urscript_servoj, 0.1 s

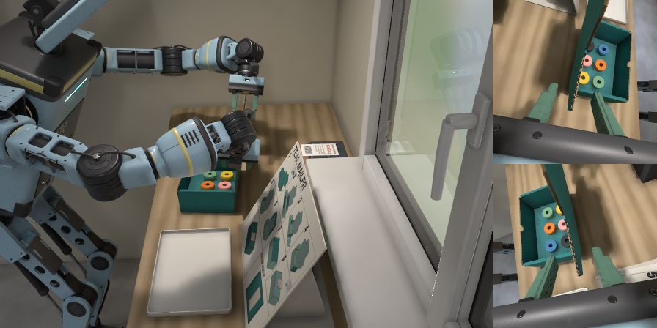R joints 106 29 -69 60 111 -87 -59, 623 -147 187, -9 61 -78, 99 2 -11, 52. L joints 100 30 -57 65 102 -90 -54, 617 158 188, -6 -62 -79, -99 -3 10, 50. Torso joints 423. Base. Camera 753 -1312 876, -8 86 -51, 100 8 -2
servoj([1.8539, 0.5129, -1.1983, 1.0490, 1.9320, -1.5178, -1.0215]) # right
rq_move(133) # right
servoj([1.7463, 0.5294, -0.9947, 1.1309, 1.7797, -1.5771, -0.9403]) # left
rq_move(138) # left
set_torso([0.423])
set_base([0.000, 0.000, 0.0000])

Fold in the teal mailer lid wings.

servoj([1.8539, 0.5124, -1.1982, 1.0482, 1.9319, -1.5181, -1.0219]) # right
rq_move(226) # right
servoj([1.7464, 0.5290, -0.9947, 1.1298, 1.7796, -1.5773, -0.9410]) # left
rq_move(231) # left
set_base([0.000, 0.000, -0.0001])
